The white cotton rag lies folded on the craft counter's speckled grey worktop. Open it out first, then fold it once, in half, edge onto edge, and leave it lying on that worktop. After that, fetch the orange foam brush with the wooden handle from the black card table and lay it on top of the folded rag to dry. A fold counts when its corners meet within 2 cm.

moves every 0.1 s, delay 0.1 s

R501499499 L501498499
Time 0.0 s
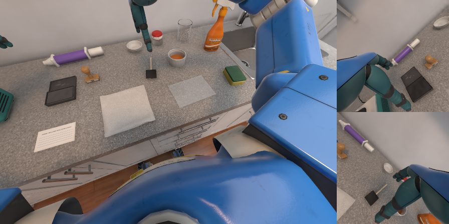C562 R479547349500600500463500593096t515488623i521606624m504606625e567524341 L385543321500600500537500407096t515512623i521394624m504394625e364538233 E479561

B496501500
B487503500
B474506499
B461509499
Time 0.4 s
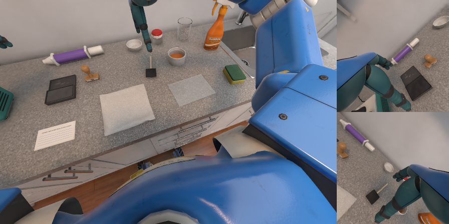C562 R479548348500600499463501593096t515488623i521606624m504606625e566524341 L386543320500600499537499407096t515512623i521394624m504394625e364537233 E479561

B450511499
B442513499
B436514498
B435514498
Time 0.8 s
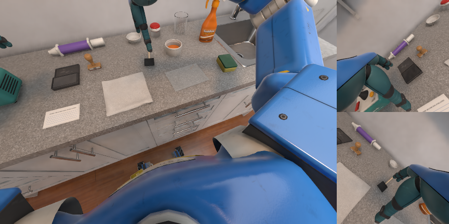C562 R479547348500600500463500593096t515488623i521606624m504606625e566524345 L385543320500600500537500407096t515512623i521394624m504394625e364537236 E479561

B437514499
B443512499
B451511499
B460509499
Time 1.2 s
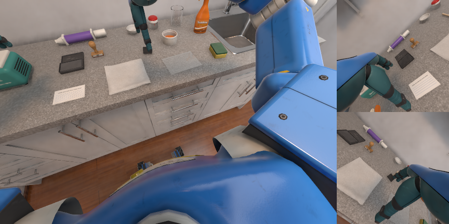C562 R479547349500600500463500593096t515488623i521606624m504606625e566524344 L385543321500600500537500407096t515512623i521394624m504394625e364538236 E479561

B474506499
R501500503 B487502500
hold
hold
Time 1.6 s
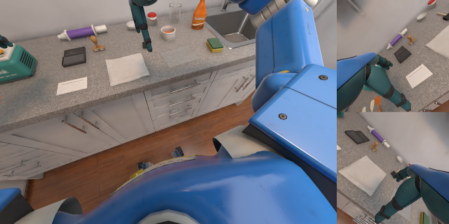C561 R479547349500600500463500593096t515488623i521606624m504606625e567524342 L386543321500600500537500407096t515512623i521394624m504394625e365538235 E479561

hold
hold
hold
hold
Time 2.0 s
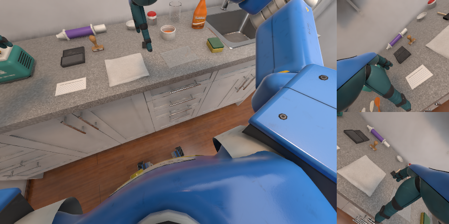C562 R479547349500600500463500593096t515488623i521606624m504606625e566524341 L385543321500600500537500407096t515512623i521394624m504394625e364538233 E479561

hold
hold
hold
hold
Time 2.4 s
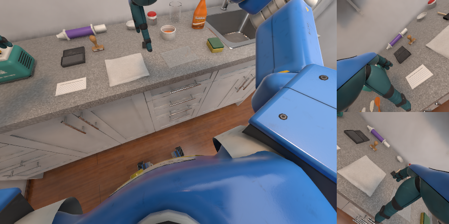C562 R479547349500600500463500593096t515488623i521606624m504606625e566524341 L385543321500600500537500407096t515512623i521394624m504394625e364538233 E479561

E505497
E526485
E554468
E577454
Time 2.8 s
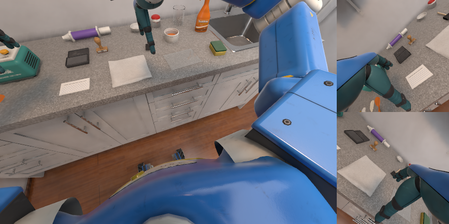C559 R488548349500600500471500596096t515488623i521606624m504606625e575525334 L393544329500600500529500404096t515512623i521394624m504394625e364538243 E483559

E579453
E558465
hold
hold
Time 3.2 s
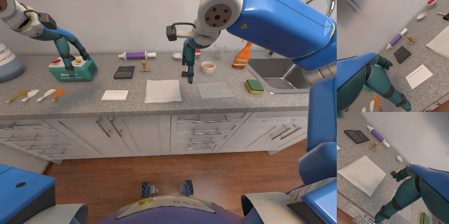C549 R520550344500600500499500600096t515488623i521606624m504606625e599528306 L423547351500600500501500400096t515512623i521394624m504394625e372541277 E499549

hold
hold
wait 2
R508501500500497500500t500503501i500497501m500496500 L511503502500497500500
R516503501500493500500t500512501i500488501m500488500 L523509506500493500500
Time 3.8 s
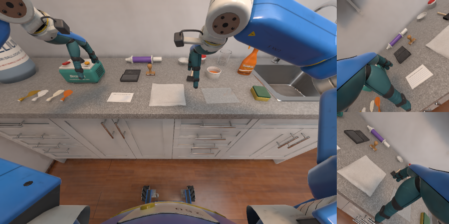C549 R522551344500600500498500600096t515488623i521605624m504605625e601528304 L425547352500600500502500400096t515512623i521394624m504394625e373541279 E500549

R525506503500490500500m500488500 L537516510500489500500
R531508505500487500500t500512500i500489500m500488500 L545519512500487501500
R534509505500486501500t500511500i500489500m500488500 L549521513501486501500
R534509504500486501500t500512500i500489500m500488500 L549521513501486500500
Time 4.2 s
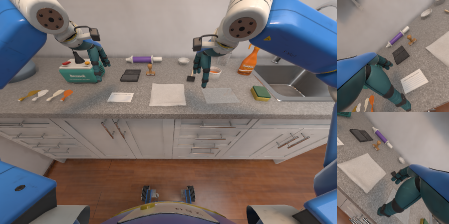C549 R533554346500600500481500598070t515504624i521589626m504589625e613532294 L441555357500600500519500402096t515512623i521394624m504394625e383545293 E500549

R532508504500486500500t500513500i500489500m500488500 L548522513501486500500
R531508504500486500500t500511500i500489500m500488500 L547522513500486500500
R531508505500486500500t500510500i500490500m500493500 L546522513500485500500
R532508505500486500500t500502500i500494500m500495500 L547522514501485500500
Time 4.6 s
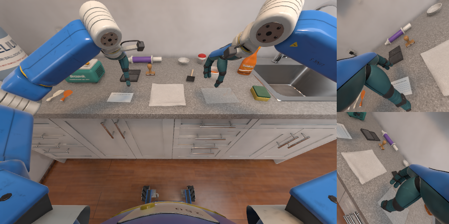C549 R546558348500600500462500592041t515518625i521574626m504575625e622535282 L461565363500600499539500408096t515512623i521394624m504394625e400548308 E500549

R532508505500486500500t500503500i500497500m500497500 L547522514501486500500
R531508504501486500500t500500499i500498500m500499500 L546522513501486500500
R528508504501486500500t500507499i500495499m500498499e508509484 L543520512501487500500e535441514
R521506503500489500500t500502500i500498500m500499500e502534500 L540519511501487500500e534414508
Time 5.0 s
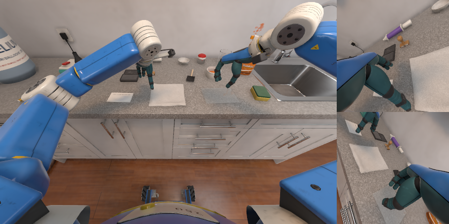C549 R558562350500600500444500583034t515521624i521570625m504572625e627537272 L480575369499600500555501417096t515512623i521394624m504394625e419545317 E500549

R512502500t500506499i500497499m500497499e496544511 L524511509501489499500e530436504
Rt500499500i500503500m500500501e496529509 L511504504500494499500
Rm500501500
Rt500497501
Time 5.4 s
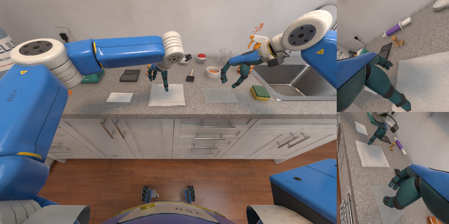C549 R562563351499600500440500580031t515524624i521570625m504571625e625548275 L487578371499600500564501423096t515512623i521394624m504394625e425529318 E500549

hold
hold
hold
R500498498 L500498498
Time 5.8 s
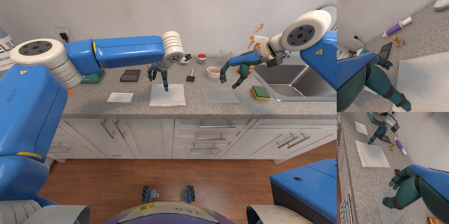C549 R561563351500600500440500580034t515522624i521571625m504572625e626548275 L487578371499600501564501423096t515512623i521394624m504394625e426529318 E500549

hold
hold
hold
hold
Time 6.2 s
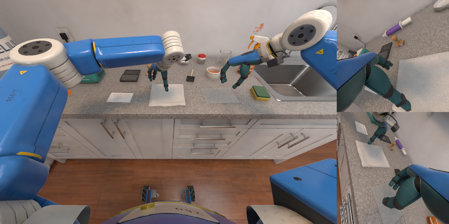C549 R561563351500600500440500580034t515522624i521571625m504572625e626548275 L487578371499600501564501423096t515512623i521394624m504394625e426529318 E500549

hold
L499500499
L499501499
L499503499
L499503499500501500500
L502503498500504500500
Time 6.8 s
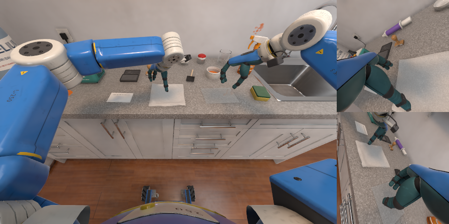C549 R561563351500600500440500580034t515522624i521571625m504572625e626548275 L487579371499600500563501423096t515512623i521394624m504394625e426529318 E500549

L505502496500508500500
L508502494500513500500
L511502494500516499500
L512503493500517499500
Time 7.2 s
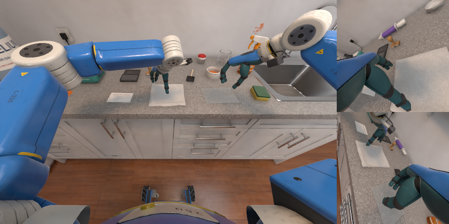C549 R561563351500600500440500580034t515522624i521571625m504572625e626548275 L490581370499600500552501415096t515512623i521394624m504394625e424530318 E500549

L512503493500517500500
L512503493500518500500
L513503494500518500500
L513503494501518499500
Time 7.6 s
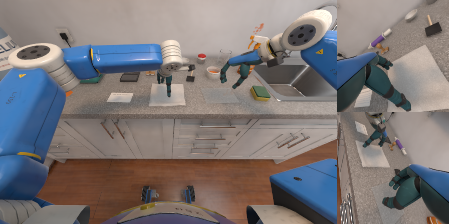C549 R561563351500600500440500580034t515522624i521571625m504572625e626548275 L495582368499600500529501404096t515512623i521394624m504394625e422532317 E500549

L513502493500517499500
L512502493500517500500
L512502493500518500500
L512503493500518499500
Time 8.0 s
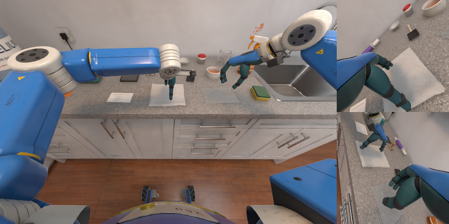C549 R561563351500600500440500580034t515522624i521571625m504572625e626548275 L502584365499600501501501400096t515512623i521394624m504394625e420533317 E500549

L512503494500517499500
L512502494500517500500
L512502493500518500500
L513503493500518499500
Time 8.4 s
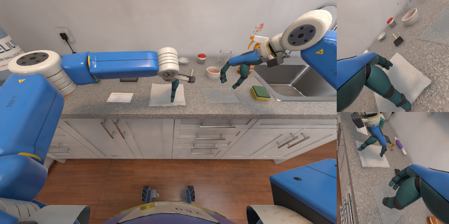C549 R561563351500600500440500580034t515522624i521571625m504572625e626548275 L506586363500600501479501402096t515512623i521394624m504394625e419535317 E500549

L512503493500518499500
L512503494500517500500
L512502494500517500500
L513502493500517499500
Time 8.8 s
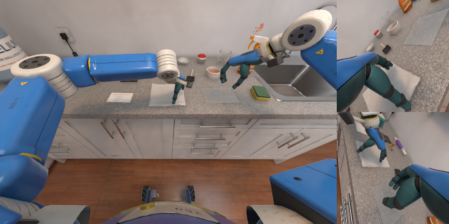C549 R561563351500600500440500580034t515522624i521571625m504572625e626548275 L513588361500600501453500412096t515512623i521394624m504394625e419537317 E500549

L513502493500517499500
L511503494500516500500
L509503495500514500500
L507503496500511499500
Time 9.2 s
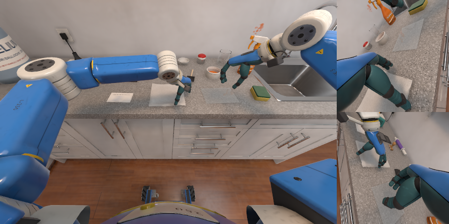C549 R561563351500600500440500580034t515522624i521571625m504572625e626548275 L517589359500600501436500423096t515512623i521394624m504394625e420540318 E500549

L505502496500508499500
hold
hold
L499499499
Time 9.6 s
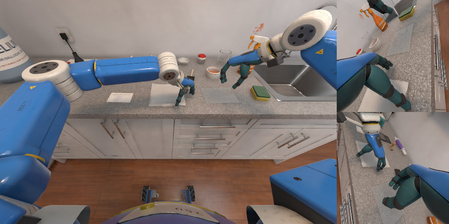C549 R561563351500600500440500580034t515522624i521571625m504572625e626548275 L519590358501600500429501430096t515512623i521394624m504394625e420541318 E500549

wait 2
L497498501500496500500
L495498502500492500500
L492498504501487500500
L491498505501484500500
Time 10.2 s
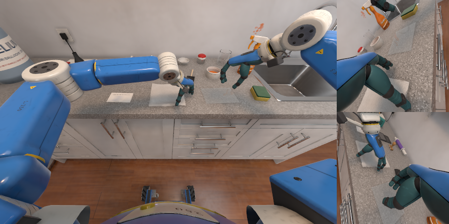C549 R561563351500600500440500580034t515522624i521571625m504572625e626548275 L518590359501600501436501423096t515512623i521394624m504394625e420540318 E500549

L490497505500482500500
L491497505500482500500
L491497505500482500500
L491498506500483500500
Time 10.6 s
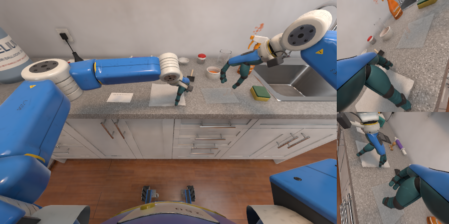C549 R561563351500600500440500580034t515522624i521571625m504572625e626548275 L515590361501600501455501411096t515512623i521394624m504394625e421540318 E500549

L490498506500483500500
L490497506500482500500e508496502
L490497505501482500500e509494502
L490497505501482501500
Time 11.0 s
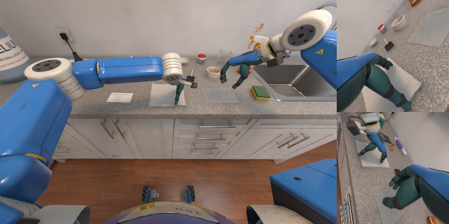C549 R561563351500600500440500580034t515522624i521571625m504572625e626548275 L511589364501600501479501402096t515512623i521394624m504394625e424538318 E500549

L490498505500482501500
L491497506500482500500
L491498506500483500500
L490498505500483500500
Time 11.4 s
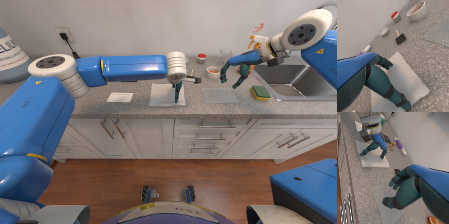C549 R561563351500600500440500580034t515522624i521571625m504572625e626548275 L507589367500600501508501400096t515512623i521394624m504394625e427538319 E500549

L490498505500482500500
L490497505500482500500
L490497506500482500500
L491498506500483500500
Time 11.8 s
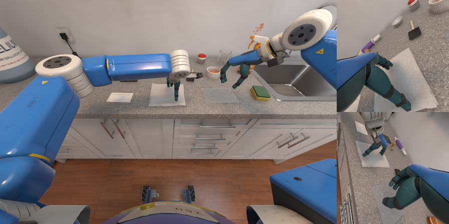C549 R561563351500600500440500580034t515522624i521571625m504572625e626548275 L504588369500600501530501405096t515512623i521394624m504394625e431538320 E500549

L491498505501482500500e513499502
L491498505501483501500e511498501
L490498505500482501500e512499501
L490498506500482500500e512500501
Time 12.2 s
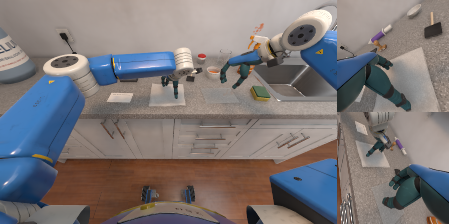C549 R561563351500600500440500580034t515522624i521571625m504572625e626548275 L499588372499600501556501417096t515512623i521394624m504394625e435538321 E500549

L492500505500483500500
L493504504500485500500e513499501
L494509502500491500500e507496500
L496513501e503498500
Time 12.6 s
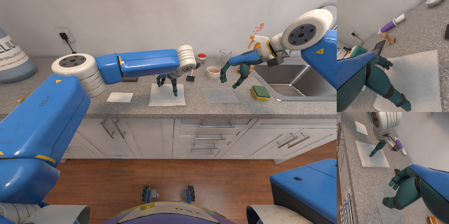C549 R561563351500600500440500580034t515522624i521571625m504572625e626548275 L497590374499600500571501430096t515512623i521394624m504394625e439537321 E500549

L497512500e500505500
L498509499e502507501
L499504499
L499501499
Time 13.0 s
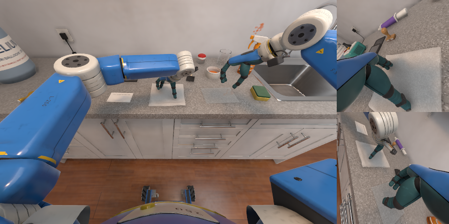C549 R561563351500600500440500580034t515522624i521571625m504572625e626548275 L497595375499600500571501430096t515512623i521394624m504394625e439538321 E500549

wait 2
L499498499
hold
L499499499
L499501499
L499502499
